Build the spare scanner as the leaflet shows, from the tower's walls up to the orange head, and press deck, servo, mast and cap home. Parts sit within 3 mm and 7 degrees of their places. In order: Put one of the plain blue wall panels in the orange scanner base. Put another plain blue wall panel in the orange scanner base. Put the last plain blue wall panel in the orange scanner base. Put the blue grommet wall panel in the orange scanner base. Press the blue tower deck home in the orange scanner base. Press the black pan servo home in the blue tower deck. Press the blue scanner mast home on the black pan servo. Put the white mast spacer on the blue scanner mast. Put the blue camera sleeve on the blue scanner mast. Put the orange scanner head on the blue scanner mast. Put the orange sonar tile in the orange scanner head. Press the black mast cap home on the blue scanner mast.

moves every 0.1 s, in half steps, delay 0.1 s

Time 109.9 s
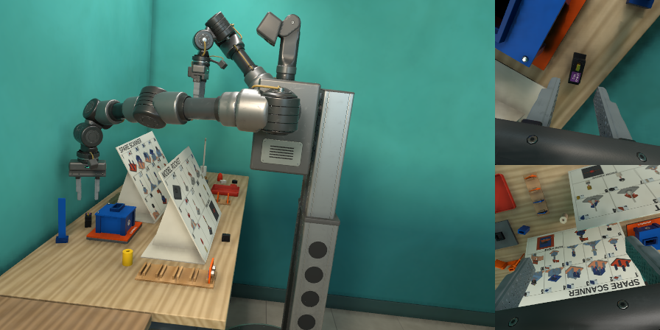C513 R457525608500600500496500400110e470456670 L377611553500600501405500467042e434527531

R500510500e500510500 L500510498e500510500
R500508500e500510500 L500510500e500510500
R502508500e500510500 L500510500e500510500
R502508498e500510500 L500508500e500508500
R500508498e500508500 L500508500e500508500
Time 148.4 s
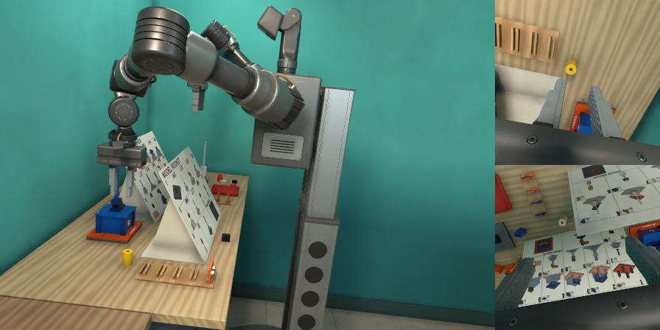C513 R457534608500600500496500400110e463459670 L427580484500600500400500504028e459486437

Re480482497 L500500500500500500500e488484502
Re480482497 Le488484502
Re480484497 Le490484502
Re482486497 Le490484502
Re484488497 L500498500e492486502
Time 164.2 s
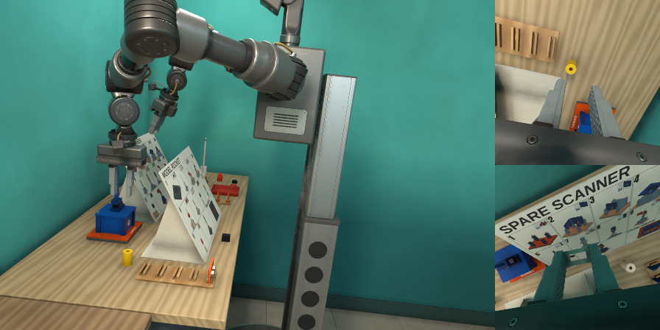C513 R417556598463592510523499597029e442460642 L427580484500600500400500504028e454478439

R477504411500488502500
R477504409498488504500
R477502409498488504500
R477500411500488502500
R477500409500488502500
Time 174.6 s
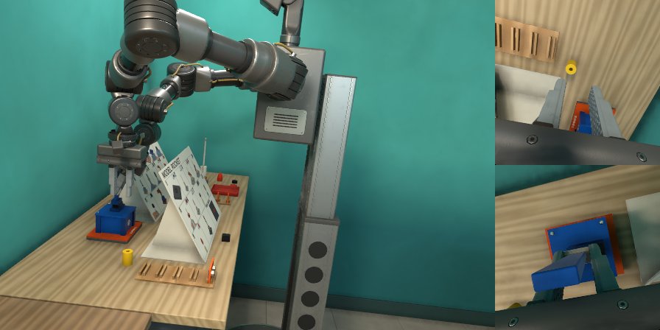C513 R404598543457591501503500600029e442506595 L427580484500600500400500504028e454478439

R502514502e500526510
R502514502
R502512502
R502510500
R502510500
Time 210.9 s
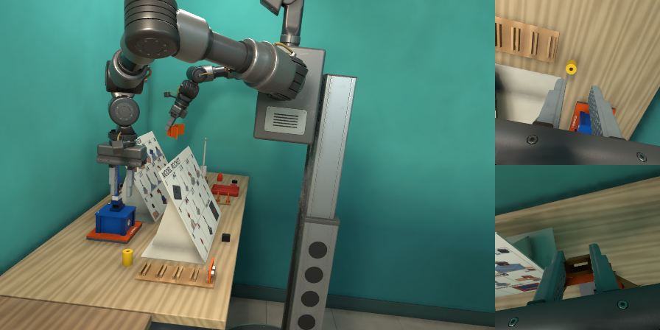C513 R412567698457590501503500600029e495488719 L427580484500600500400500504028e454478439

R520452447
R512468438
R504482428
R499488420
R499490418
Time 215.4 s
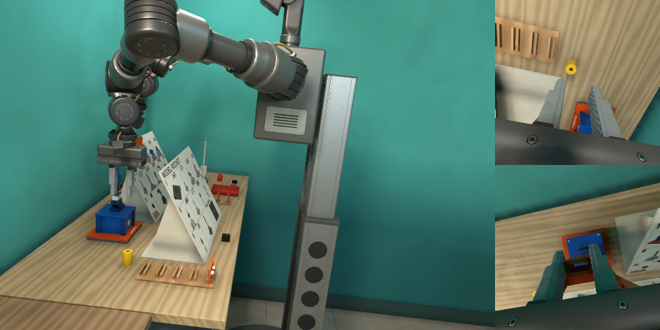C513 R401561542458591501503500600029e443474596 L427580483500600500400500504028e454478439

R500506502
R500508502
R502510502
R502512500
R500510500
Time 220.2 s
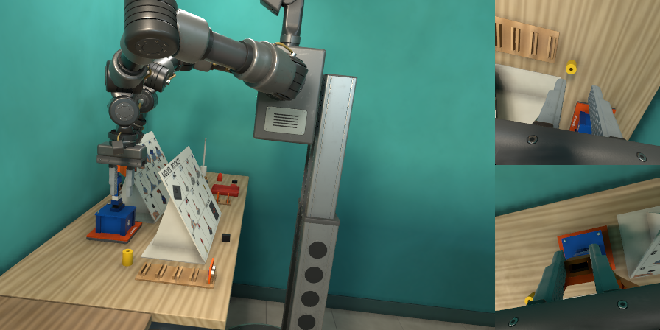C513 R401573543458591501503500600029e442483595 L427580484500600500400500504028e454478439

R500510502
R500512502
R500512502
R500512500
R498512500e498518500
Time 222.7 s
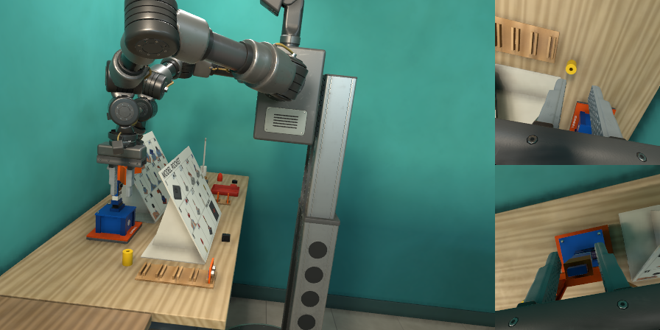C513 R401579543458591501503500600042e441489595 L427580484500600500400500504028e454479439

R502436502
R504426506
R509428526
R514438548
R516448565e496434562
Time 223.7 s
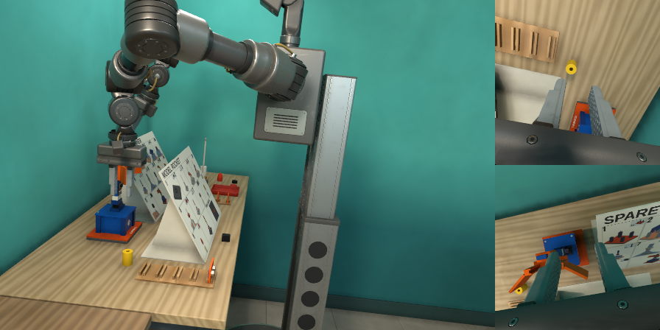C513 R407552564458591501503500600042e441463617 L427580484500600500400500504028e454479439

R523496587500500490500e503484586
R523496587500500490500
R525494587500500492500
R527494585500500492500
R527494585500500492500
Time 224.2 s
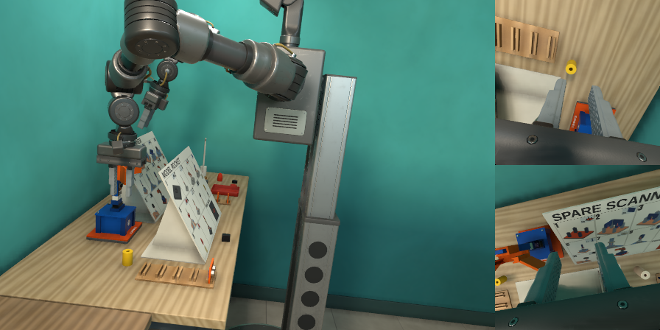C513 R413550586464593501503500600042e443458639 L427580484500600500400500504028e454479439

R525496585502502490500
R525496585502502490500
R525494587500500492500e531494585
R525494585500500492500e535494585
R527494585500500492500e539498581
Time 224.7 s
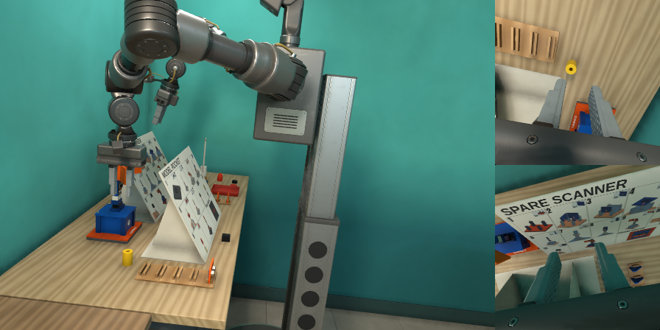C513 R420549608471596501503500600042e449457662 L427580484500600500400500504028e454479439

R525494585500500492500
R523494583502500492500
R518494567502500492500
R514496548500500494500
R507498526
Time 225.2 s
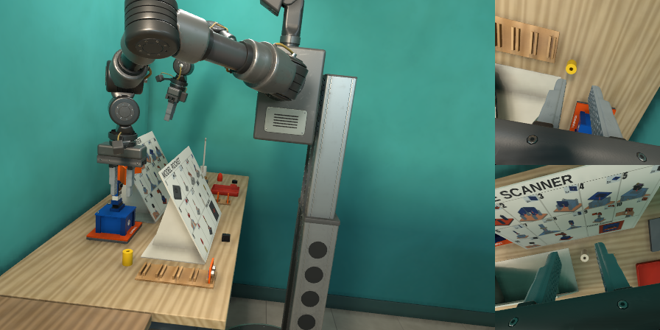C513 R426547629478598501503500600042e459458682 L427580484500600500400500504028e454479439

hold
R500500500
hold
hold
L514506502e506516490
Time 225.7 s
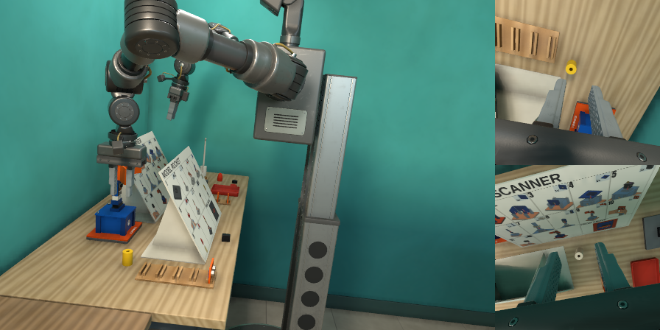C513 R427547633479598500503500600042e462458686 L427580483500600500400500504028e454479439

L532516501e509530484
L550526500e511532482
L564534498e515532477
L568538500e517544475
L570536500e519548475
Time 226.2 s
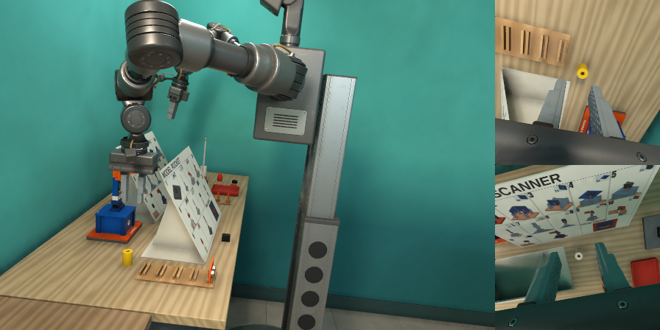C513 R427547633479598500503500600042e462458686 L437585484500600500400500504028e456485435

L568536498e515542483
L568538498500500500497e514534486
L568538498
L570538500
L570540500e518554487
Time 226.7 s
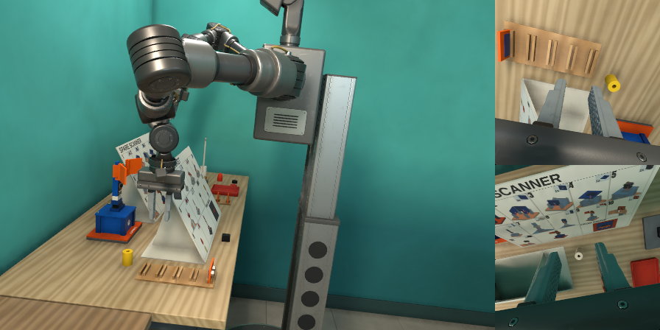C513 R427547633479598500503500600042e462458686 L454595483500600500400500504028e460495430

L568538500e520556487
L566540500
L566540500
L568540502
L568538502
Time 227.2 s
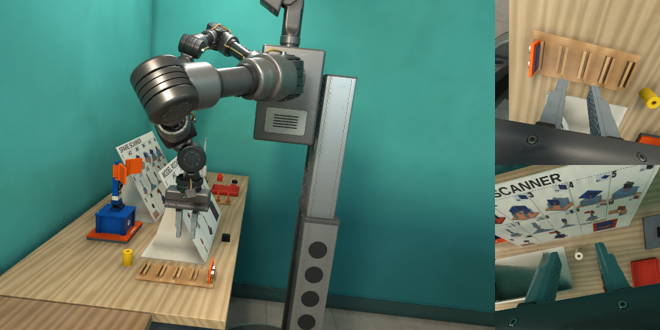C513 R427547633479598500503500600042e462458686 L472605483500600500400500504025e464509428

L566540500
L560540498
L544540496
L526534497
L512522498
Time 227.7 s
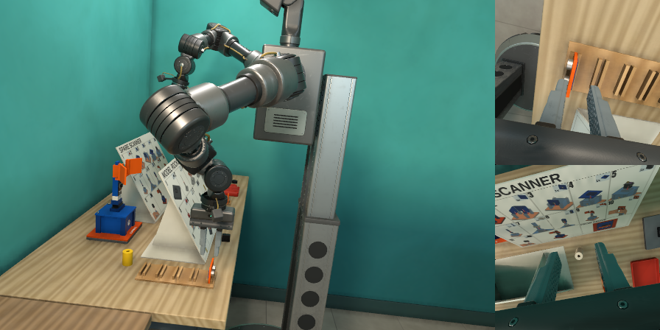C513 R427547633479598500503500600042e462458686 L488616482500600500400500504025e470521426

hold
hold
hold
hold
L500502502
L500508504500500500497
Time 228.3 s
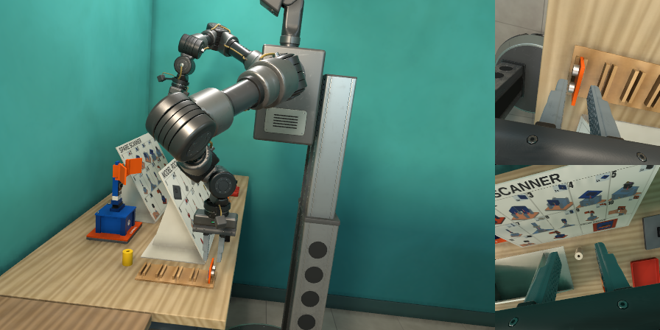C513 R427547633479598500503500600042e462458686 L489619482500600500400500504025e473523425

L498512504
L498514504
L498514504500500500497
L500514504500500500496
L500512504
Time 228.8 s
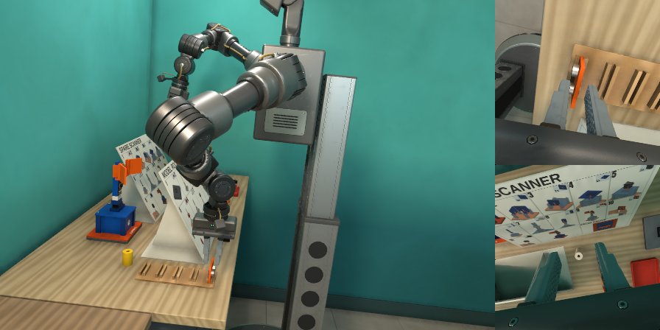C513 R427547633479598500503500600042e462458686 L489622483500600500400500504020e472526427

L500510502
hold
hold
hold
L500500500500500500482
hold
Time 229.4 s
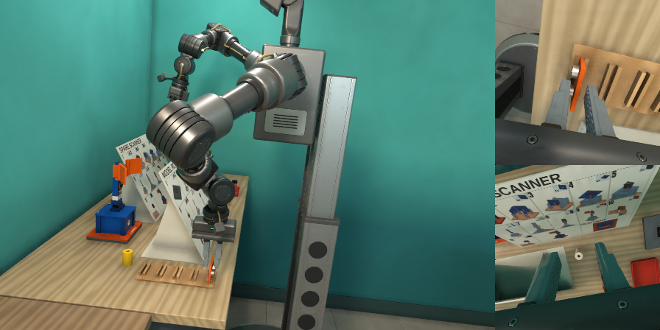C513 R427547633479598500503500600042e462458686 L489624484500600500400500504018e473527427

hold
hold
hold
hold
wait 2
L498482500e488486504
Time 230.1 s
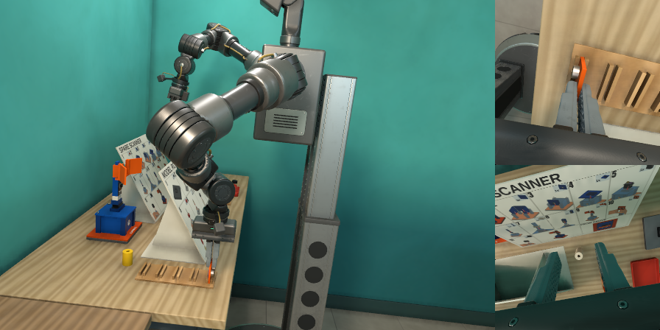C513 R427547633479598500503500600042e462458686 L489624484500600500400500504004e473527427

L496464500e478474505
L484448501
L470440501
L454440504
L444446504
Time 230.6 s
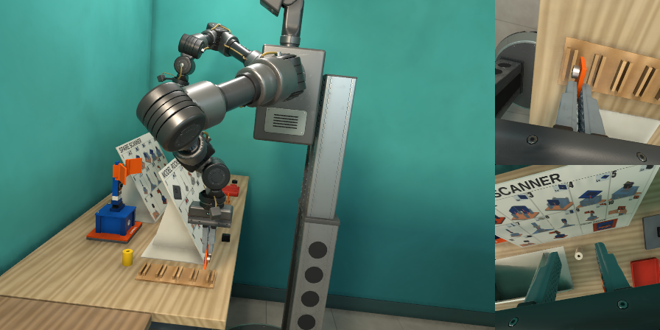C513 R427547633479598500503500600042e462458686 L485612484500600501400500504004e468519428

L438448504
L438448502
L438448500
L440450500
L438450500e492446502
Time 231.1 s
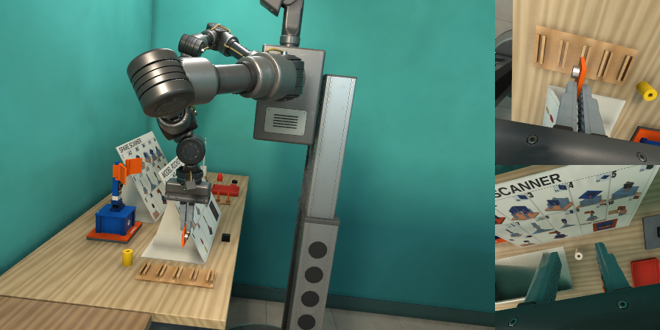C513 R427547633479598500503500600042e462458686 L468598485500600500400500504004e462505430

L438450500e490444504
L436448504
L436444508
L438446510
L438448510
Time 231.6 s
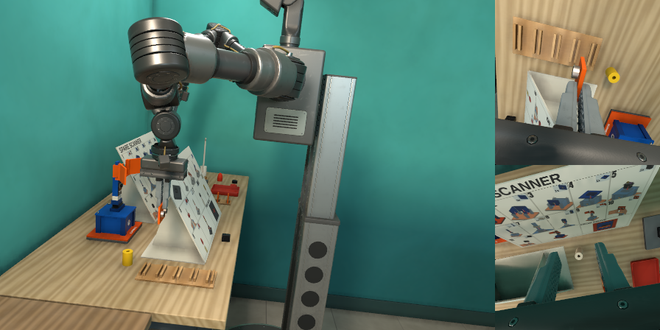C513 R427547633479598500503500600042e462458686 L452585486500600500400500504004e460491431

L440448508
L440448508
L438448510e487454522
L438448510e485442529
L438446510e487446528
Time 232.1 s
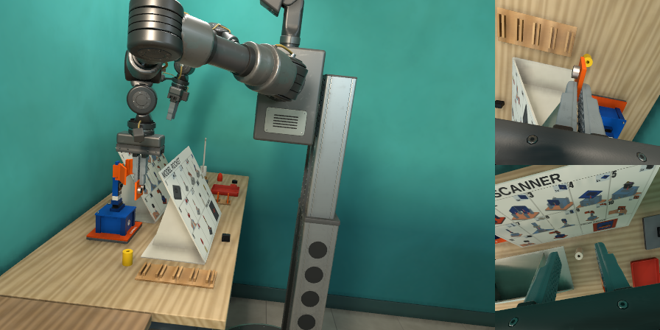C513 R427547633479598500503500600042e462458686 L436571488500600500400500504004e457481435

L436446510e487458528
L438450514
L443456524
L458470546
L468482567
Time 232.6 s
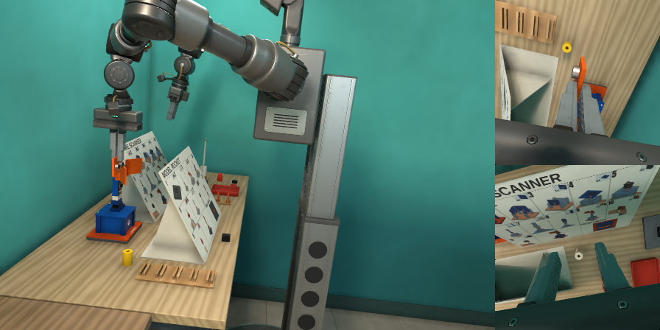C513 R427547633479598500503500600042e462458686 L420558493500600500400500504004e453470443

L475488577e462480567
L477488577e469468573
L475490575e471472573
L475492575e470486571
L475490575
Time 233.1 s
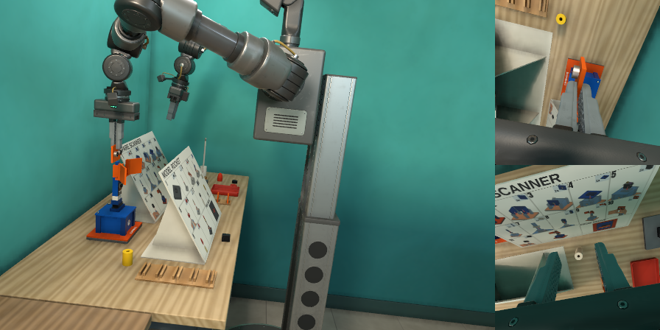C513 R427547633479598500503500600042e462458686 L414555513500600500400500504004e443464461

L477490577
L485496579500498500500
L495500580
L501504580
L505508576
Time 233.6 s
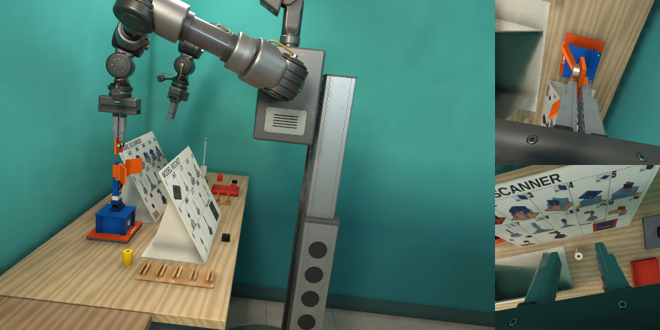C513 R427547633479598500503500600042e462458686 L410554533500600500400500503004e437464480

L504516552e490508544
L501522526e493510524
L500516508e496508508
hold
hold
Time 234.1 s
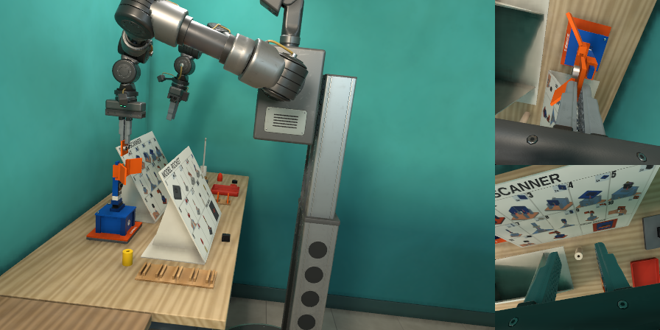C513 R427547633479598500503500600042e462458686 L410558543500600500400500503004e434466491

hold
L500500500
L500502500
L500504500
L500504500
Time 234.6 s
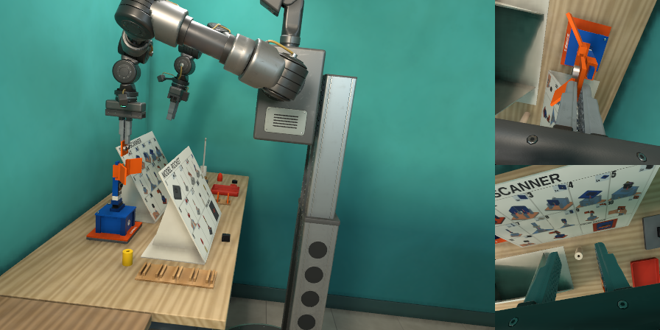C513 R427547633479598500503500600042e462458686 L410558543500600500400500503004e434466490

L500506500
L500508500
L500510500
L500508500
L500506500
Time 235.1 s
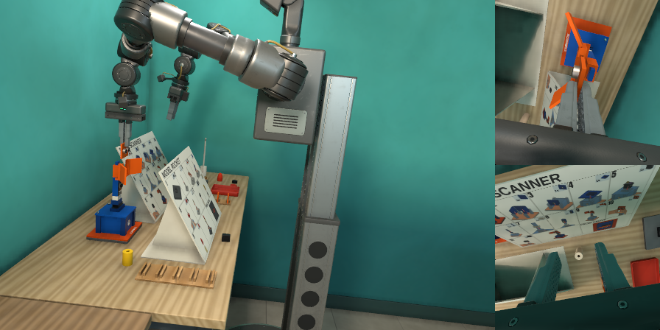C513 R427547633479598500503500600042e462458686 L410560543500600500400500503004e434468491

L500504500
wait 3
L502500500
L502502500
L502506502500500502500
L502506502
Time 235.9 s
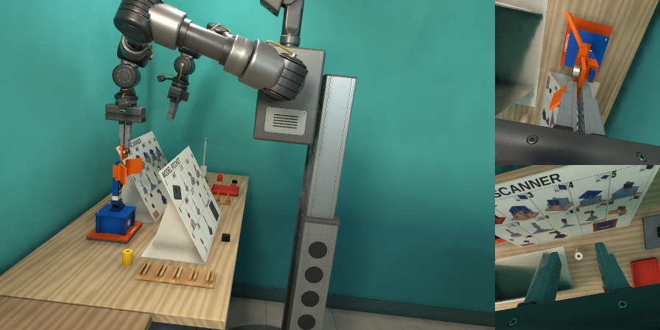C513 R427547633479598500503500600042e462458686 L410561543500600500400500503004e433468491

L502506502
L500504500
hold
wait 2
L500500500
L500502500
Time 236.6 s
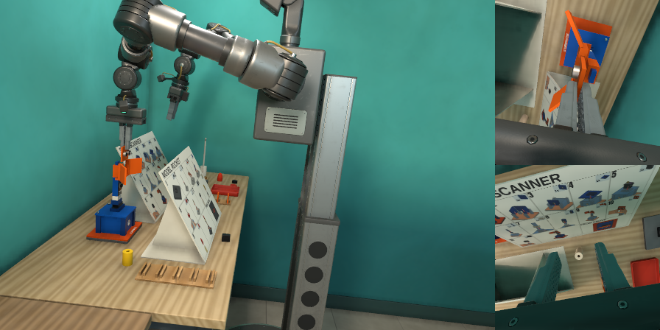C513 R427547633479598500503500600042e462458686 L410563543499600500400499503004e433469491

L502506500
L502508500
L500510500
L500510500
L500510500
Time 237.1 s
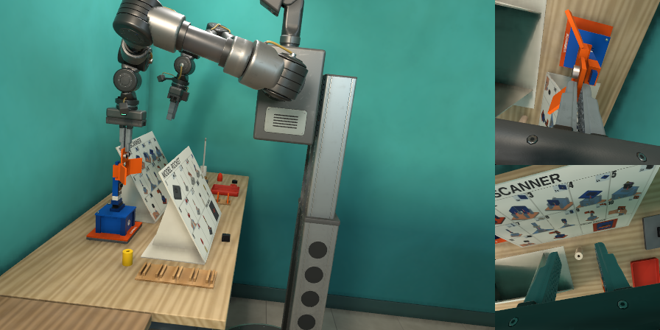C513 R427547633479598500503500600042e462458686 L410564543499600500400499503004e433471491

L502510500
L500510500
L500508500
L500508500
L502508500
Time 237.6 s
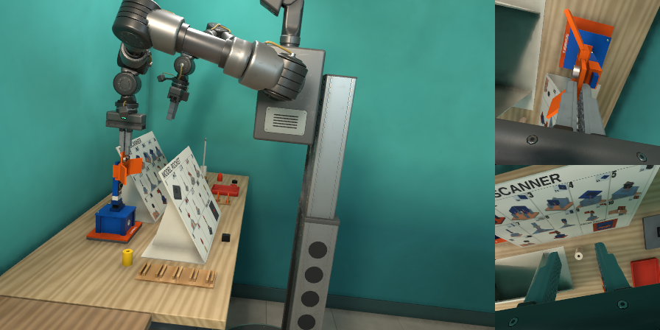C513 R427547633479598500503500600042e462458686 L410567543499600500400499503004e432472491

L502508500
L502508500
L500510500
L500510500
L500508500
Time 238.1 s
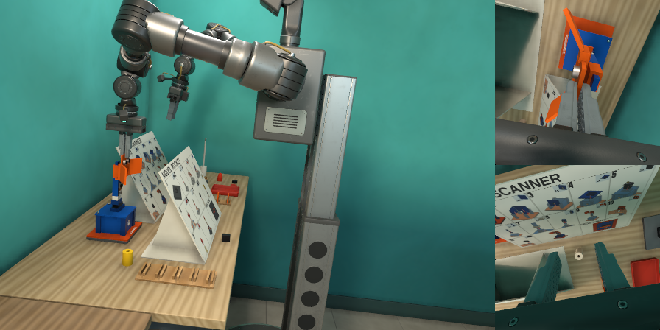C513 R427547633479598500503500600042e462458686 L410569543499600500400499503004e432474491

L500508502
L500508500
L500510500
L500510500
L500508500
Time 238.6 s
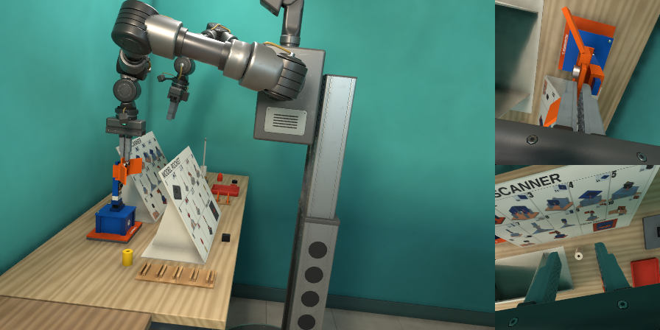C513 R427547633479598500503500600042e462458686 L410572543499600500400499503004e431476492

L500508500
L502508500
L502508500
L502508500
L500508500
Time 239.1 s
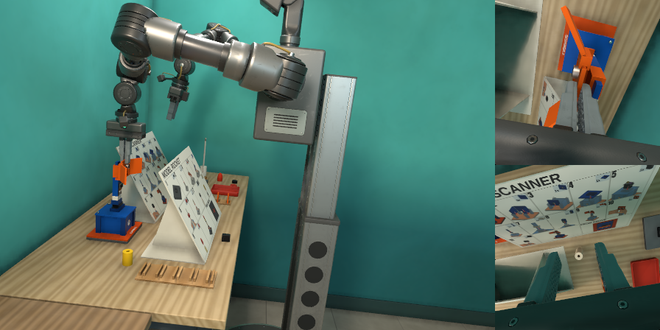C513 R427547633479598500503500600042e462458686 L410574543499600500400499503004e431477492

L500506500
L500504500
hold
hold
hold
L502500500500502502515
